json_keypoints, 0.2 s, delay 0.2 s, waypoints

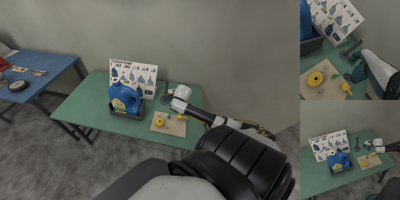R 381 -461 192, 1 0 -100, 86 -52 1, 34, tips 15 22 125, 23 71 126, 6 71 125, -10 40 66, -21 39 60. Base. Head -36 49. Camera 56 -52 804, 52 -39 -76, -59 -81 0
{"arm": {"points": [380.7, -460.5, 312.5, 358.4, -447.1, 192.3, 404.6, -474.8, 192.7], "thumb": [14.5, 22.5, 124.6], "index": [23.3, 71.4, 125.6], "middle": [6.4, 71.3, 125.3], "ring": [-9.8, 40.2, 66.0], "little": [-21.4, 38.8, 59.6]}, "base": [0.0, 0.0, 0.000], "head": [-0.634, 0.855]}

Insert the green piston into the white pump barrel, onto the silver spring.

{"arm": {"points": [367.3, -468.4, 248.1, 344.5, -454.5, 128.0, 390.9, -483.0, 128.3], "thumb": [14.6, 22.6, 124.6], "index": [23.3, 71.3, 125.6], "middle": [6.3, 71.2, 125.3], "ring": [-9.8, 40.1, 66.0], "little": [-21.2, 38.8, 59.6]}, "base": [0.0, 0.5, 0.001]}
